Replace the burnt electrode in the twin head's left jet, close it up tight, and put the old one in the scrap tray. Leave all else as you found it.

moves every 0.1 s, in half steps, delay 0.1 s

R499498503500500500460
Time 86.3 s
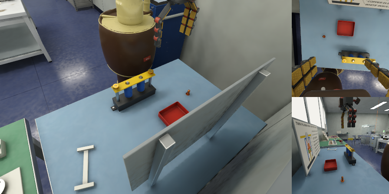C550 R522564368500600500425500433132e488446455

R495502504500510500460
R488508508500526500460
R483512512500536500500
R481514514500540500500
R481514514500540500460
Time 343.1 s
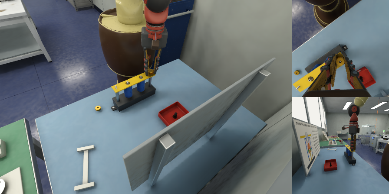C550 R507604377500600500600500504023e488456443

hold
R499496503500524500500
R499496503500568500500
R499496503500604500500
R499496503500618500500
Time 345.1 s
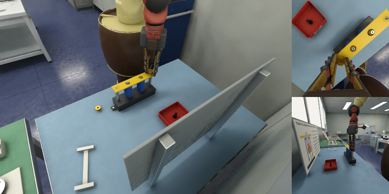C550 R506604377500600500402500522023e488456443

R501496502500622500500
R501494502498622501500
R501494502498622501500
R498494501498598501500
R498494501500554500500
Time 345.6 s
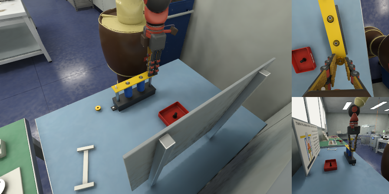C550 R507605377500600500459500591023e488456443

hold
hold
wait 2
R498494501499502498514
hold
R498494501500500500500
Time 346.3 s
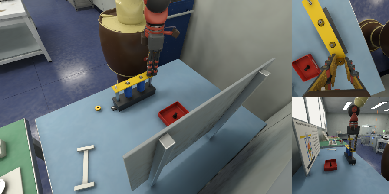C550 R506605377500600500481500598022e488456443

hold
hold
hold
R499498504
hold
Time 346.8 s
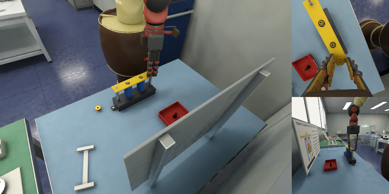C550 R506604377500600500481500598037e488456443

hold
hold
hold
R499480503
R496464499500498500500
R477456488500484500500
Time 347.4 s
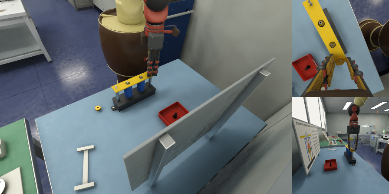C550 R506602377500600500481500598037e488455443

R454462481500470500500
R434474468500460500500
R421484462500458500500
R418494458500458500500
R418498458501460502500
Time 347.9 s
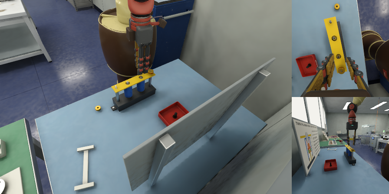C550 R492596370501600500455500589037e483453445

R419500460501460502500
R417500461499458503500
R417498461498458501500
R419498460499458503500
R419498460499458503500
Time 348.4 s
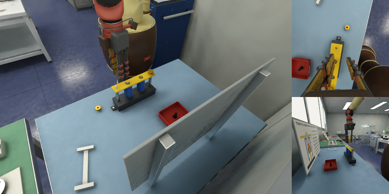C550 R472596359501600500426501567037e475456437

R419502460499458503500
R421510462498458501500
R424522465499458503500
R436544470499460503500
R451562477499460503500
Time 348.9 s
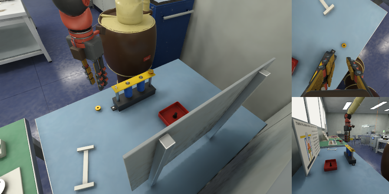C550 R452600349501600500407501536037e466461428

R474580489500458500500
R489584497498458501500
R499588503498458501500
R501582504499462503500
R503568503499476503500
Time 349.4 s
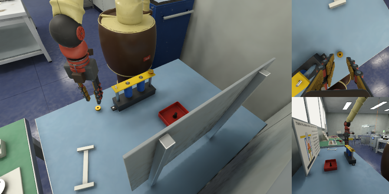C550 R446620346501600501400501501037e461472416

R503546503498490501500
R503522503
hold
hold
hold
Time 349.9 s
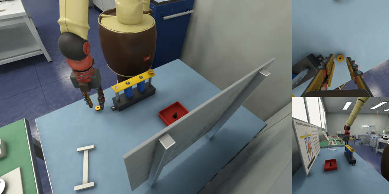C550 R446629346500600500400500494037e460479411

hold
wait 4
R501510504
R501524504
R501530504
R501522502
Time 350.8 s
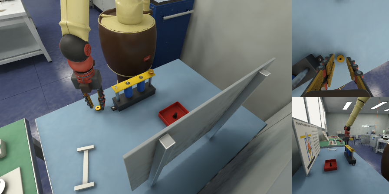C550 R447632346500600500400500494037e460480410

R501510504
R501502504
hold
R499496503498500501477
hold
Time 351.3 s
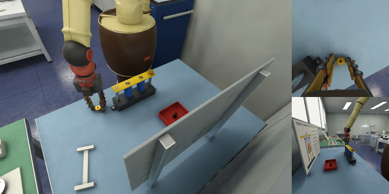C550 R447635346500600500400500494037e460482408

hold
R501498504
hold
hold
hold
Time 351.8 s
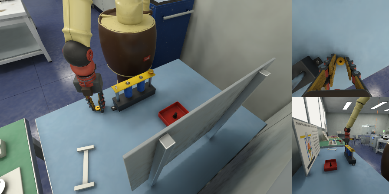C550 R447636346500600500400500494024e460482408

hold
hold
hold
hold
hold
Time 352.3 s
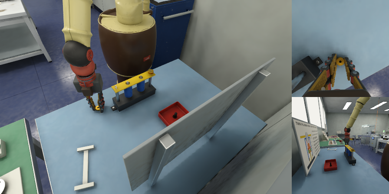C550 R447636346500600500400500494023e460482408

R501488502
R501480502
R501468502
R499464503
R498466501
R499474503
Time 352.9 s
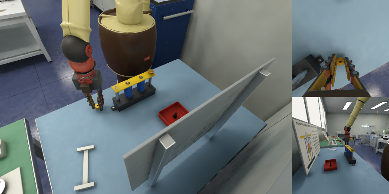C550 R447631346500600499400500494023e461479411

R501484502
hold
hold
hold
R501482502
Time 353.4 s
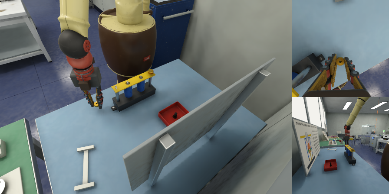C550 R447628346500600500400500494023e461478412

R501468504500498500500
R501456502500484500500
R500456506502468499500
R499456503502460499500
R499456503500460500500
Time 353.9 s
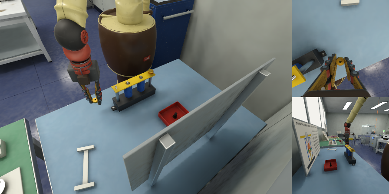C550 R447620346500600500402500480023e462474415

R501456502500460500500
R501454502500460500500
R503454503500460500500
R503456503500460500500
R508456504500458500500
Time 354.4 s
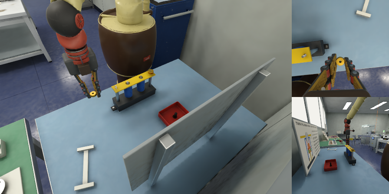C550 R447611346500600500413500450023e463468420

R510456505500458500500
R515458508500460500500
R519460509500460500500
R526466509502460499500
R530470509502460499500
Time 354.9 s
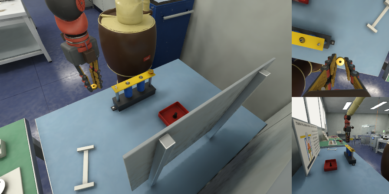C550 R450600347500600500439500421023e465463426

R535476510500460500500
R537480512500460500500
R540484513500460500500
R540488513499460498500
R540492513499458498500
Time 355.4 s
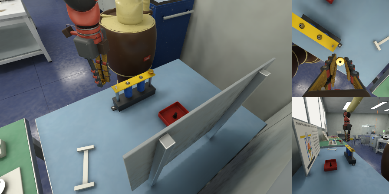C550 R460596349499600500470500404023e469460430

R540494513500458500500
R539500511500460500500
R537508512500462500500
R524516509499476498500
R513520507499490498500
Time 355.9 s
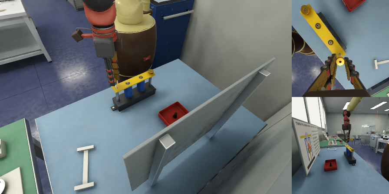C550 R469597352499600500505500400023e473459431

R504514505
hold
hold
hold
hold
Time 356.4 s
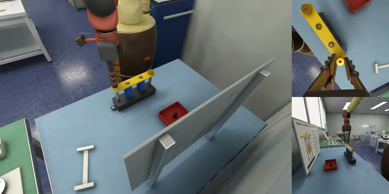C550 R470599352500600500506500400023e474460430

R501502502
R501508502
R501512502
R501512502
R501512504
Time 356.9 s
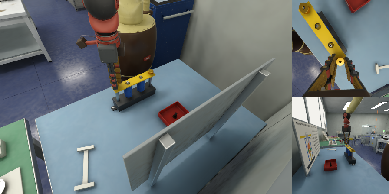C550 R470602352500600500506500400023e474461429

R501510504
R499504504
hold
hold
R501500504500542500500
R501500502500586500500
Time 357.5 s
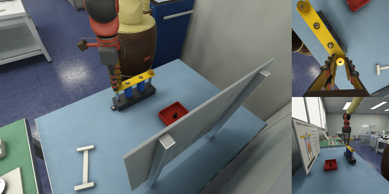C550 R470603352500600500506500400023e474462428

R501500502500610500500
R501500504500612500500
R499500504500612500500
R499500504500612500500
R499500504500612500500
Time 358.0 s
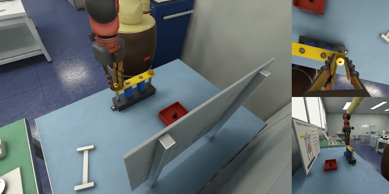C550 R470603352500600500430500429023e474462428

R501500504500612500500
R501500504500612500500
R501500504500612500500
R501500504500612500500
R501500504500612500500
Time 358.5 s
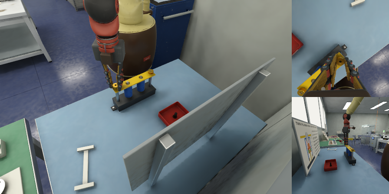C550 R470603352500600500401500517023e474462428

R501500504500612500500
R501500504500612500500
R501500504500612500500
R501500504500612500500
R501500504500612500500
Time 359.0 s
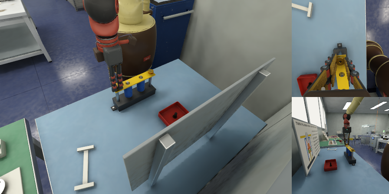C550 R470604352500600500457500590023e474462428

R501500504500612500500
R501500504500612500500
R501498504500612500500
R501498504500612500500
R501498504500612500500
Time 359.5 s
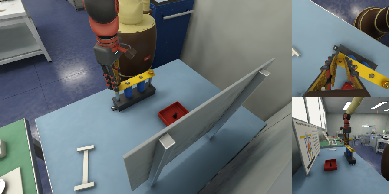C550 R470604352500600500550500587023e474462428

R501496504500610500500
R501496502500604500515
R501496502500568500509
R501496502500528500500
hold
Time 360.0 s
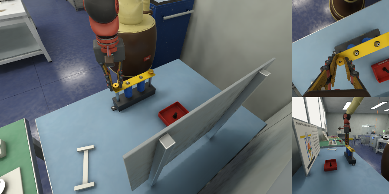C550 R470604352500600500598500519023e474462428

hold
hold
R499496504500492500500
R499496504500454500500
R501496502500412500500
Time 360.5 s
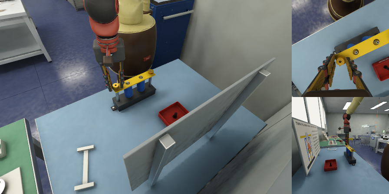C550 R470604352500600500598500519032e474462428

R501496502500386500500
R501498502500380500500
R499498504500380500500
R499496504500380500500
R499496503500380500500
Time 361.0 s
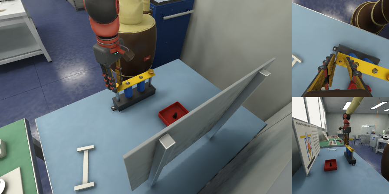C550 R470604352500600500546500589032e474462428

R501496502499380498500
R501496502499380498500
R501496502500380500500
R499496503500380500500
R501498504500380500500
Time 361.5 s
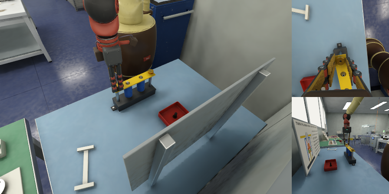C550 R470603352500600500447500585032e474462428

R499496503500380500500
R501496504500380500500
R501496502500380500500
R501498504500380500500
R499498503500380500500
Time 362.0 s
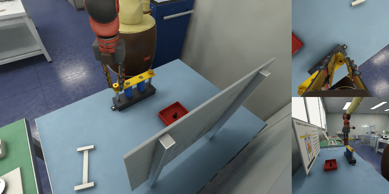C550 R470603352500600500400500497032e474462428

R499496503500380500500
R499496503500380500500
R501496504500380500500
R501496504500380500500
R501496502500380500500
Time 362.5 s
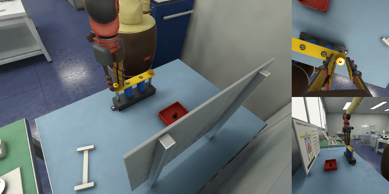C550 R470604352500600500453500412032e474462428

R499496503499380498500
R499496503499380498500
R499496503500380500500
R501496504500380500500
R503498503500380500500
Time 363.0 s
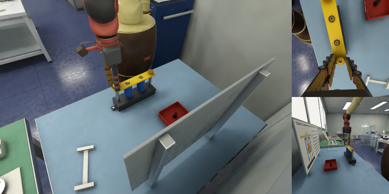C550 R470603352500600500552500415032e474462428

R501498504500388500500
R499496503500426500500
R499496503500468500500
hold
Re500496492
